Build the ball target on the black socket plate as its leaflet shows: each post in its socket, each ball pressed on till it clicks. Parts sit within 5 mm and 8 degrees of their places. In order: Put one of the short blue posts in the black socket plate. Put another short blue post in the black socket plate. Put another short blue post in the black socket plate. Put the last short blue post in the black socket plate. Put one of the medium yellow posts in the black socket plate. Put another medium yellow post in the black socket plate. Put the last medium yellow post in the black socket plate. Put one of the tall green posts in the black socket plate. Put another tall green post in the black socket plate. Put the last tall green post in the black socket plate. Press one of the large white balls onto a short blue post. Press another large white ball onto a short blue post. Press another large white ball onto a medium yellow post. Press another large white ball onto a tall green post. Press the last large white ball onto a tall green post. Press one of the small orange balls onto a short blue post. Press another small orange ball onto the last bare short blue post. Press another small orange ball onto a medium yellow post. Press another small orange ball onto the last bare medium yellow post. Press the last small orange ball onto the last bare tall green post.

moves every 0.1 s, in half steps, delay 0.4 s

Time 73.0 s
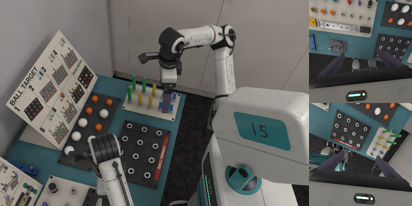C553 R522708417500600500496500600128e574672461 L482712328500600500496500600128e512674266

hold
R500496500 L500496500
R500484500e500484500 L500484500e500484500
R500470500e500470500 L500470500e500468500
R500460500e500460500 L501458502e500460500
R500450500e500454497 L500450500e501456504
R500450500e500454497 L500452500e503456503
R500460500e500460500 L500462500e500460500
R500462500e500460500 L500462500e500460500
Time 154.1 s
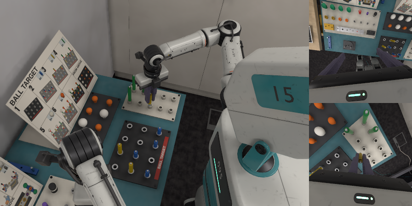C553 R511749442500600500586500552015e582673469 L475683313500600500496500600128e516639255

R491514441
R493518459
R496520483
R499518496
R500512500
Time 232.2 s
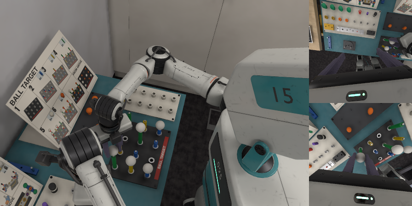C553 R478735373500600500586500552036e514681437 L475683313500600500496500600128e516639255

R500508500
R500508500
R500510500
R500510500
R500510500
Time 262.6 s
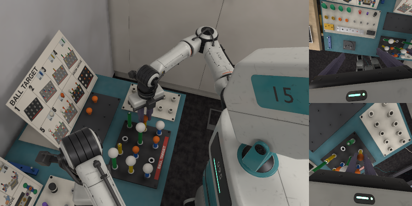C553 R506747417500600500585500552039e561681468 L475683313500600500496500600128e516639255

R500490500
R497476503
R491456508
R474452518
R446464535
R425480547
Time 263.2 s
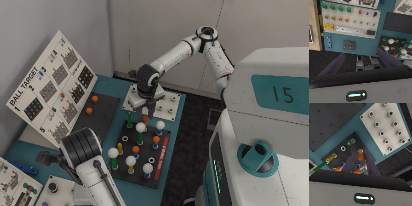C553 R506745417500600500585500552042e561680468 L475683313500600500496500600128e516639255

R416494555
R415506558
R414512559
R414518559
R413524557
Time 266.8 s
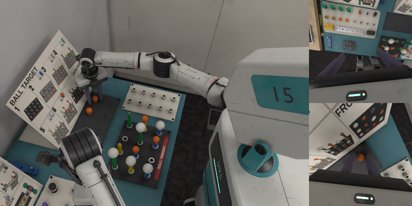C553 R448767456500600500586500551038e522693444 L475683313500600500496500600128e516639255

R503476497
R509464482
R518456465
R529452446
R535452431
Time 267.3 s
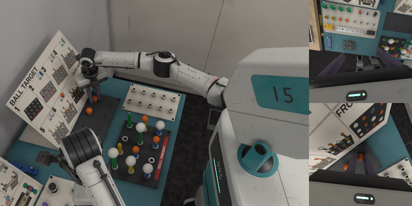C553 R448766456500600500586500551025e522693445 L475683313500600500496500600128e516639255

R540456422
R543458417e519484518
R545462412
R547464411
R546466410
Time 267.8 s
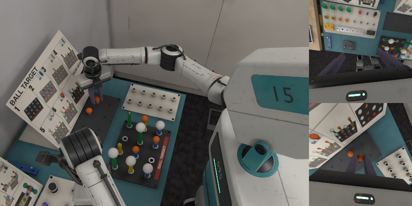C553 R455753442499600501586500551025e531689453 L475683313500600500496500600128e516639255

R546468410
R546472407
R546476407
R544480414
R540486419
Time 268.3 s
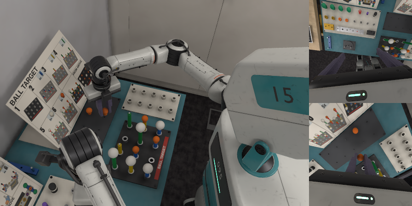C553 R466744421499600501586500551025e533687455 L475683313500600500496500600128e516639255

R535498431
R527508447
R516516469
R506520488
R502518496
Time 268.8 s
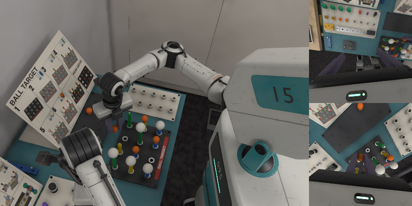C553 R478738396499600501586500551025e527687451 L475683313500600500496500600128e516639255

R500510500
R500504500
hold
hold
hold
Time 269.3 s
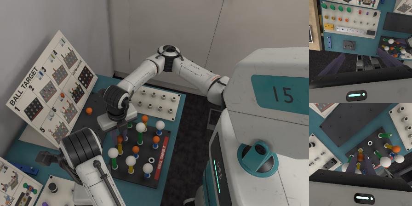C553 R482742389500600500586500551025e525689448 L475683313500600500496500600128e516639255

R500502500
R500506500
R500510500
R500512500
R498512501
R498510501
R500510500
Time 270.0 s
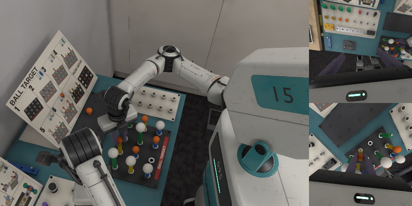C553 R482743389500600500586500551025e525689448 L475683313500600500496500600128e516639255

R500512500
R500512500
R500510500
R500510500
hold
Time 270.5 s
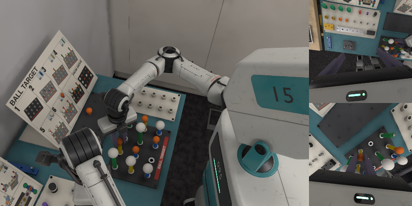C553 R482746389500600500586500551025e526691448 L475683313500600500496500600128e516639255

hold
R498500501
hold
hold
hold
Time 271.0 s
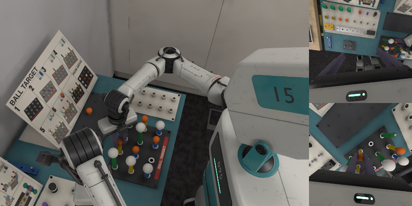C553 R482747389500600500586500551025e526691448 L475683313500600500496500600128e516639255

R500502500500500500517
hold
hold
hold
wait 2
R500496500
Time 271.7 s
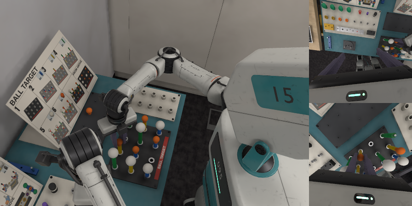C553 R482747389500600500586500551025e526691448 L475683313500600500496500600128e516639255

R502488499
R500478503
R492464512
R477462529
R459476554
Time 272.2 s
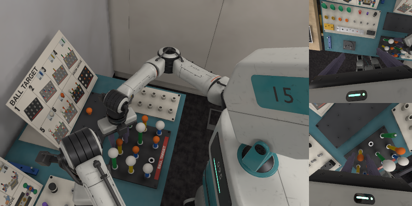C553 R482747389500600500586500551042e526691448 L475683313500600500496500600128e516639255

R445494572
R437506581
R435514583
R435520583
R437524581
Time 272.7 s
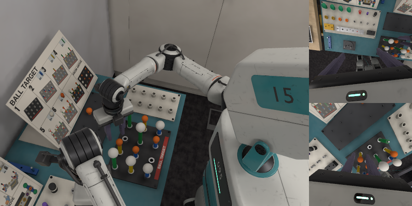C553 R477739395500600500586500551042e526688450 L475683313500600500496500600128e516639255

R437528581
R437532578503498503500
R442536572
R450538563
R462540548
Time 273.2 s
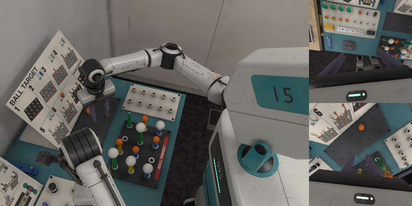C553 R460743418501600499586499551042e526688450 L475683313500600500496500600128e516639255

R472538533
R485532517
R494524505
R498516501
R500510500
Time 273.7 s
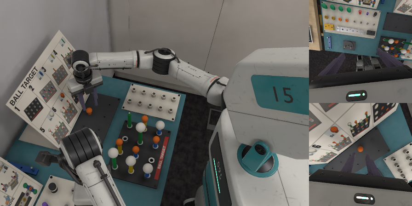C553 R446753436501600499585500552042e520689443 L475683313500600500496500600128e516639255

hold
R500500500
hold
hold
R500512500
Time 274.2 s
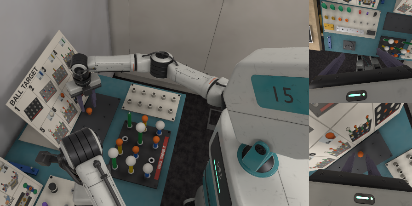C553 R444759439500600500585500552042e519691442 L475683313500600500496500600128e516639255

R500526500
R500534500
R499534498
R500526500
R500514500
hold
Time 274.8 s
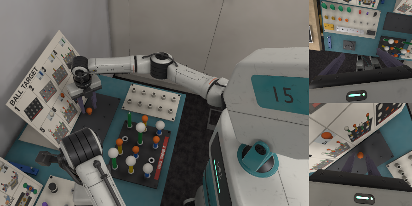C553 R444763439500600500585500552042e519692441 L475683313500600500496500600128e516639255

hold
hold
hold
R500500500500500500460
R500500500500500500460
R500500500500500500460
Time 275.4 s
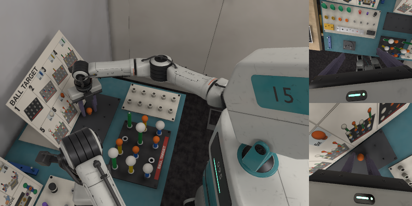C553 R444767439500600500585500552042e519694440 L475683313500600500496500600128e516639255

hold
R500500500500500500460
hold
R500494500
R500484500
R504470499
R515458493
R531448488499500498500
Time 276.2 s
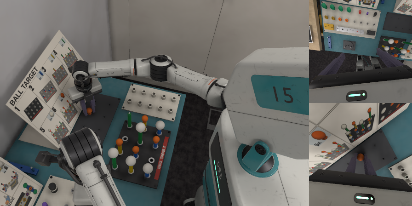C553 R444767439500600500585500552025e519694441 L475683313500600500496500600128e516639255

R546444484
R557442478
R564440474
R568442473
R573446472
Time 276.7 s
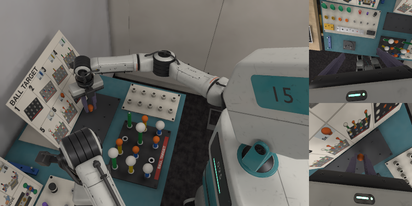C553 R448758437500600500585500552025e523691445 L475683313500600500496500600128e516639255

R574450471
R576452470
R576456470
R574462471
R567476475
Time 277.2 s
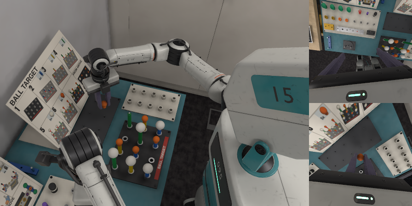C553 R465742430499600500585500552025e535686456 L475683313500600500496500600128e516639255

R554492477
R537506486
R517518492
R505520496
R500512500
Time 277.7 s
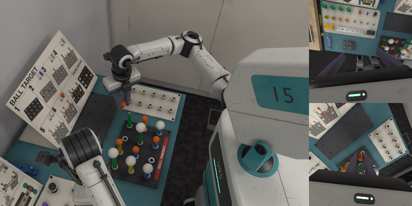C553 R486731422499600500585500552025e548682463 L475683313500600500496500600128e516639255

R498504501
R500502500
hold
hold
hold
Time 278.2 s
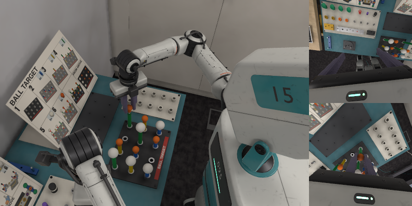C553 R490735421501600500585500552025e549683464 L475683313500600500496500600128e516639255

R500502500
R500506500
R500508500
R500508500
R500510500
R500510500
R500508500
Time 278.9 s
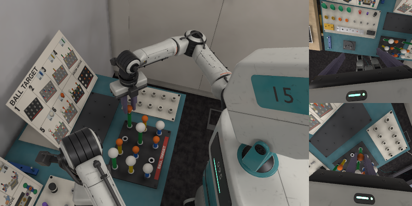C553 R490736421500600500585500552025e549683464 L475683313500600500496500600128e516639255

R500508500
R500510500
R500510500
R500508500
R500510500
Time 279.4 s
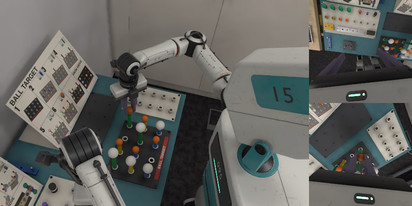C553 R490738420501600500585500552025e550684464 L475683313500600500496500600128e516639255

R500510500
hold
hold
R498502501
hold
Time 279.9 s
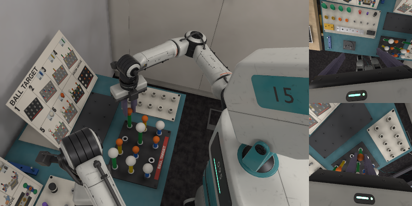C553 R490740420500600500585500552025e550684464 L475683313500600500496500600128e516639255

hold
hold
R500500500
hold
hold
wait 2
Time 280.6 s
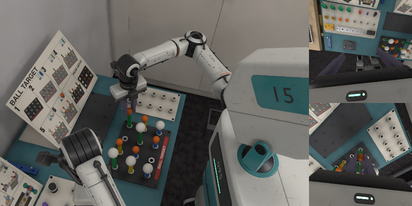C553 R490740421501600500585500552025e550684464 L475683313500600500496500600128e516639255

R500500500500500500517
hold
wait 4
R500498500
R502492499
R502478499
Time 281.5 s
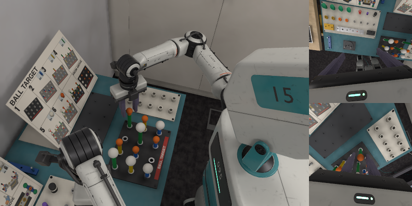C553 R490740421501600500585500552042e550684464 L475683313500600500496500600128e516639255

R500460500
R503444503500502500500
R505430506
R512428518
R523434538
R530446550
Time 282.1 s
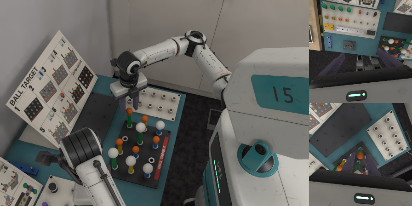C553 R490735421500600500585500552042e549683464 L475683313500600500496500600128e516639255

R532462549
R527476543
R520486535
R514492524
R508496514
